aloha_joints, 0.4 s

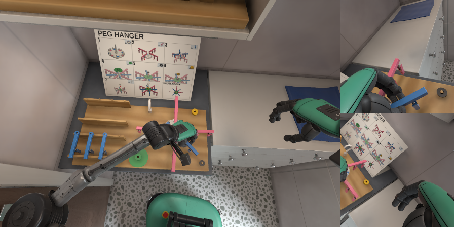R joints 158 35 -133 111 -60 47 -151, 452 -69 348, -1 -1 -100, 87 50 -2, 40, tips 15 19 124, 23 74 125, 7 74 125, -10 41 66, -22 39 60. L joints 49 66 -53 120 80 -56 12, 425 143 110, -15 -19 -97, -79 62 0, 6, tips 14 -36 124, 23 -57 125, 6 -57 124, -10 -43 56, -22 -42 51. Torso joints 322. Base. Camera 256 216 747, 40 2 -92, 18 -98 6
[0.851, 1.151, -0.918, 2.092, 1.391, -0.977, 0.214, 0.06, 0.014, -0.036, 0.124, 0.023, -0.057, 0.125, 0.006, -0.057, 0.124, -0.010, -0.043, 0.056, -0.022, -0.042, 0.051, 2.756, 0.619, -2.323, 1.940, -1.043, 0.815, -2.638, 0.42, 0.015, 0.019, 0.124, 0.023, 0.074, 0.125, 0.007, 0.074, 0.125, -0.010, 0.041, 0.066, -0.022, 0.039, 0.060, 0.322, 0.000, 0.000, 0.000]

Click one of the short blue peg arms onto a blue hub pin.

[0.871, 1.142, -0.940, 2.148, 1.246, -1.016, 0.294, 0.00, 0.018, -0.068, 0.109, 0.021, -0.043, 0.118, 0.005, -0.040, 0.115, -0.010, -0.043, 0.056, -0.021, -0.042, 0.051, 2.755, 0.618, -2.322, 1.939, -1.042, 0.815, -2.638, 0.41, 0.015, 0.019, 0.124, 0.024, 0.074, 0.126, 0.007, 0.074, 0.125, -0.010, 0.041, 0.066, -0.022, 0.039, 0.060, 0.321, 0.000, 0.000, 0.000]
